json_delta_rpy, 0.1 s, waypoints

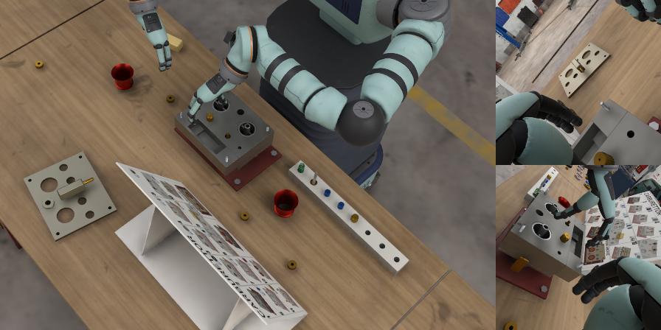R 476 -173 966, -1 1 -100, 36 93 0, 54, tips 13 6 105, 18 73 105, 3 72 105. L 481 1 939, 0 0 -100, -99 14 0, 73, tips 12 6 104, 18 -79 106, 3 -81 105. Base. Camera 1048 630 2143, -38 -33 -86, -73 68 6

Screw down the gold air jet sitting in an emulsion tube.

{"right": {"rotation": {"roll": 0.0, "pitch": -0.4, "yaw": -0.5}, "grip": 0.68, "thumb": {"thumb_x": -0.8, "thumb_y": -0.6, "thumb_z": 0.0}, "index": {"index_x": 0.0, "index_y": 0.4, "index_z": 0.0}, "middle": {"middle_x": 0.1, "middle_y": -0.1, "middle_z": -0.1}}, "left": {"position": {"x": -0.4, "y": 0.0, "z": -0.4}, "rotation": {"roll": 0.0, "pitch": 0.0, "yaw": -0.7}, "grip": 0.75, "thumb": {"thumb_x": 0.0, "thumb_y": -8.6, "thumb_z": 0.7}, "index": {"index_x": 0.0, "index_y": 5.1, "index_z": 0.1}, "middle": {"middle_x": 0.0, "middle_y": 7.5, "middle_z": 0.1}}, "base": {"forward": 0.3, "left": -0.1, "turn_left": 0.0}}
